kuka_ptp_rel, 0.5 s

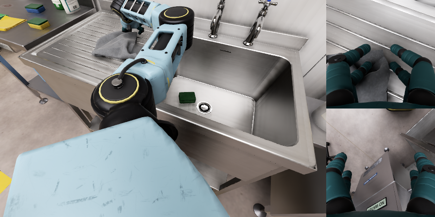R joints 144 54 -126 110 -59 91 136, 418 -242 1033, 0 0 -100, 0 100 0, 112, tips 19 -66 131, 19 66 131, -19 66 131, -19 -66 131. L joints 94 43 92 72 122 58 -148, 208 874 931, 26 65 -72, 93 -36 0, 33, tips 19 24 131, 19 -25 131, -19 -25 131, -19 25 131. Torso joints 609. Camera 78 71 1300, 20 56 -80, 94 -34 0

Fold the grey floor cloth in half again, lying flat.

L: GRIP(13.5)
L: SET_thumb({thumb_x 0.0, thumb_y -7.9, thumb_z 0.0})
L: SET_index({index_x 0.0, index_y 8.7, index_z 0.0})
L: SET_middle({middle_x 0.0, middle_y 8.7, middle_z 0.0})
L: SET_ring({ring_x 0.0, ring_y -7.2, ring_z 0.0})
